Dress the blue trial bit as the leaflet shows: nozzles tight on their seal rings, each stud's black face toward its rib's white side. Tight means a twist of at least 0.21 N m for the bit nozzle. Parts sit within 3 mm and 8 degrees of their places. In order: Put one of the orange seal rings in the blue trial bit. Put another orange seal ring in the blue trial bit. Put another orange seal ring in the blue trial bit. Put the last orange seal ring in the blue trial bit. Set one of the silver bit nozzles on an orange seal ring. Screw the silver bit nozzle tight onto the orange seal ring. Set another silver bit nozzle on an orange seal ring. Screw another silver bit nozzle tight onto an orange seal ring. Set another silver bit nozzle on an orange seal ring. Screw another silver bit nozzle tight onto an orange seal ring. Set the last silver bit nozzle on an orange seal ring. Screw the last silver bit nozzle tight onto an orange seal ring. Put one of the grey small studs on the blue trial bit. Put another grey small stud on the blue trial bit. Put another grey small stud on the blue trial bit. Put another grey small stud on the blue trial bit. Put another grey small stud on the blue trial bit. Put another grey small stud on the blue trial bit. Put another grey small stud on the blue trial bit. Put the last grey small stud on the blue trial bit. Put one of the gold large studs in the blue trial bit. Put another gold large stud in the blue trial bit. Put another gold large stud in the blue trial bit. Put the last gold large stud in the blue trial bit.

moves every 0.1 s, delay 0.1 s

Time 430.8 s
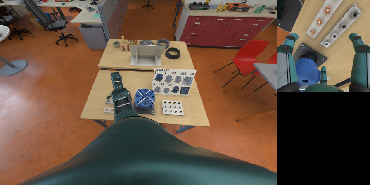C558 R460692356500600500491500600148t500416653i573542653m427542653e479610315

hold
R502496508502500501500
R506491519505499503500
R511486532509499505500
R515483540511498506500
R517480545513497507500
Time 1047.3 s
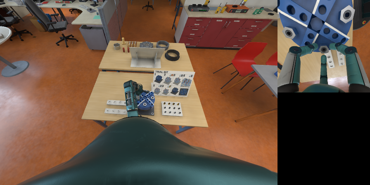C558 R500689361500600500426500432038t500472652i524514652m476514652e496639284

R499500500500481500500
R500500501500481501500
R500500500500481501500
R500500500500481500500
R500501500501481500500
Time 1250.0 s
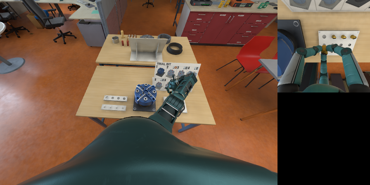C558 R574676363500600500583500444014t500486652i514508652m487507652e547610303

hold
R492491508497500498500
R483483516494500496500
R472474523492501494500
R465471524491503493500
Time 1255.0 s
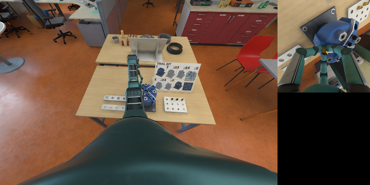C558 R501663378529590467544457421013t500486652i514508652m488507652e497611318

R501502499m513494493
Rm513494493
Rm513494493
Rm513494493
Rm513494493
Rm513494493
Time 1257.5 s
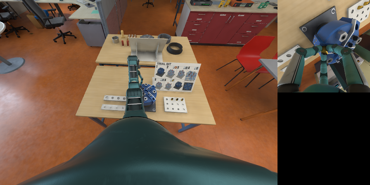C558 R501664378529590467544457421016t500485652i516509652m486508652e497612317

Rt500498500i502501500m498501500
Rt500497500i502501500m498501500
Rm498501500
Rt500498500m498501500
Rt500498500m498501500
Rm498501500
hold
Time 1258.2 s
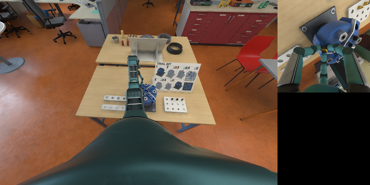C558 R501664378529590467544457421025t500480652i518510652m482510652e497612317

hold
R499498501
R499496502
R498493503
R498491503
R497489504
R497489504
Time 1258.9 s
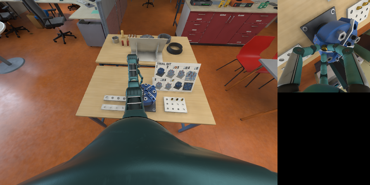C558 R501661379529590467544456422025t500480652i518510652m482510652e496610319

R497491503
R497493502
R498496501
R499498501
hold
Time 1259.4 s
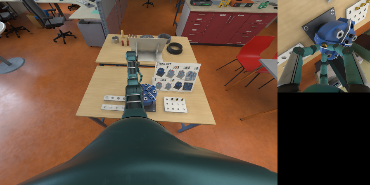C558 R499658380529590467544457421025t500480652i518510652m482510652e496608320

hold
hold
R506490500501501501500t500497500i502501500m498501500
R515480499502503501500
R531479498503505502500
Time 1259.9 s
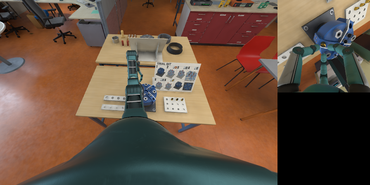C558 R502654380528590468543458420028t500477652i519511652m481511652e498608320

R543486496504506502500
R550493494505507502500
R552496492505507502500
R553498491505507503500
R554498490505507503500
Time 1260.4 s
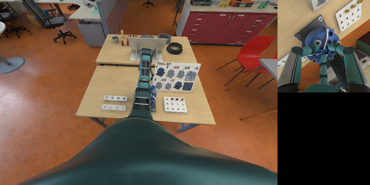C558 R526650377520594473535467412029t500477652i520511652m480511652e511613316

R553499488505507502500
R552500487505507502500
R551500488505506502500
R552499489505507502500
R551498490505507502500
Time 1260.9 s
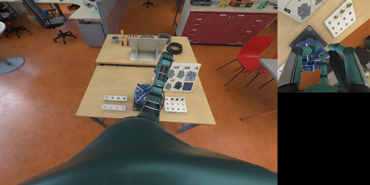C558 R550649372514597479526476407030t500477652i520511652m480511652e523615311

R550498489506507503500
R551498489506507503500
R553498490506507502500
R553498491505507502500
R552498490505507502500
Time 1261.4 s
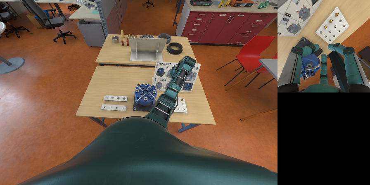C558 R576649367507599487515486402030t500477652i520511652m480511652e538613306

R550497489506507502500
R549498488506507502500
R545498490505506502500
R539497494504505502500
R530497497504504501500
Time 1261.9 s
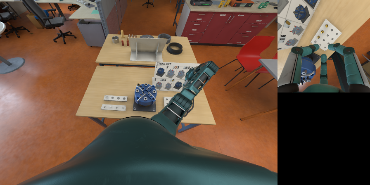C558 R602648362501600496503496400030t500477652i520511652m480511652e556602301

R524497498503503500500
R517498498502502500500
R512498498501502500500
R508500498501502500500
R506500499501501500500
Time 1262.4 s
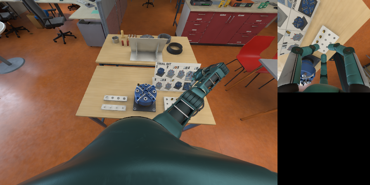C558 R611647360500600499498499400030t500477652i520511652m480511652e561595300

hold
hold
hold
hold
R500503500
R500508500e500506500
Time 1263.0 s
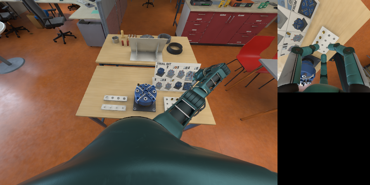C558 R612647360500600500498500400030t500477652i520511652m480511652e562594300

R500514500e500514500
R500519500e500520500
R500524500e500521500
R500525500e500520500
R500522500e500520500
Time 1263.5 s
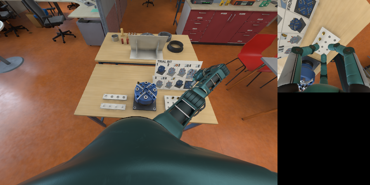C558 R612649360500600500498500400030t500477652i520511652m480511652e561594300

R500521500e500521500
R500520500e500521500
R500521500e500521500
R500520500e500521500
R500521500e500521500
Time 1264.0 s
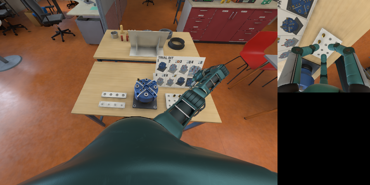C558 R612649360500600500498500400030t500477652i520511652m480511652e561594300

R500520500e500521500
R500521500e500521500
R500520500e500521500
R500521500e500521500
R499521500e500521500
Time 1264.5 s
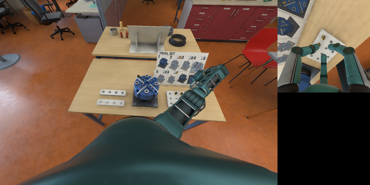C558 R612649360500600500498500400030t500477652i520511652m480511652e561594300

R499520500e500520500
R500518500e500519500
R500518500e501519500
R500519500e500519500
R500519500e500519500
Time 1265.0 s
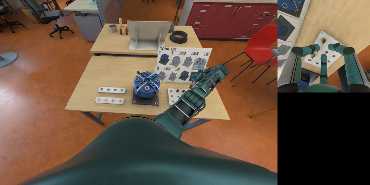C558 R612649360500600500498500400030t500477652i520511652m480511652e561594300

R500519500e500520500
R500517500e500520500
R500513500e501519500
R500508500
hold
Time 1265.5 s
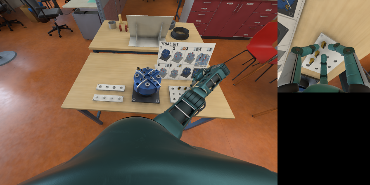C558 R612647360500600500498500400030t500477652i520511652m480511652e561594300

hold
hold
hold
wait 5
R500503500
R500506500
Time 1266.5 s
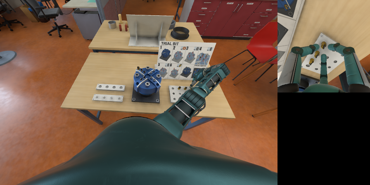C558 R612647360500600500498500400030t500477652i520511652m480511652e562594300

R500508500
R500509500
R500511500
R500512500
R500510501
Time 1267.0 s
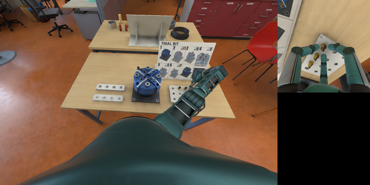C558 R612652360500600500498500400030t500477652i520511652m480511652e561594300

R500508501
R500506501
R500504500
R500502500
R500501500
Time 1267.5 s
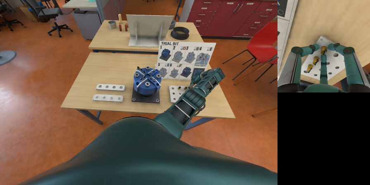C558 R612656361500600500498500400030t500477652i520511652m480511652e562594300

R500501501
hold
R499500500
hold
hold
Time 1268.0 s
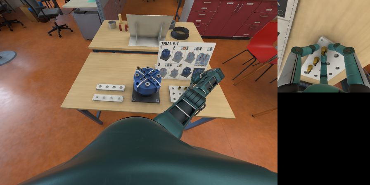C558 R612656361500600500498500400029t500477652i520511652m480511652e561594300

Rt500502500i498499500m502499500
Rt500504500i496498500m504498500
hold
Rt500504500i496498500m504498500
Rt500504500i496498500m504498500
